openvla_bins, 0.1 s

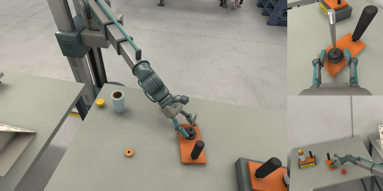R 181 133 693, 63 77 5, -64 56 -52, 53. Camera 644, 0 -68 -73

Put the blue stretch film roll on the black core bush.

114 118 130 128 129 129 141
